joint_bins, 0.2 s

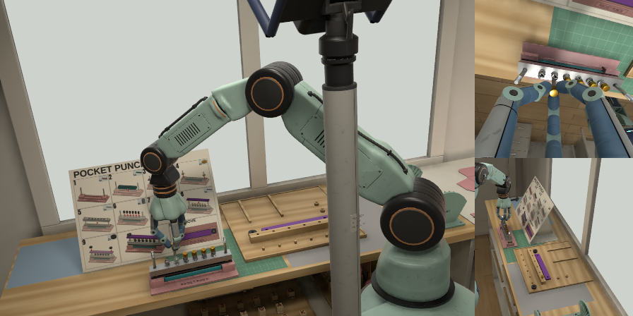R joints -41 41 83 -3 54 164, 438 383 119, 0 0 -100, -51 -86 0, 9, tips 0 -12 146, 11 6 146, -12 6 146. Torso joints 322. Base. Camera -601 646 787, 84 -38 -38, -44 -90 -7

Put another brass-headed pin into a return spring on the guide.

129 130 125 130 133 126 0 128 128 128 128 128 128 128 128 128 128 128 128 128
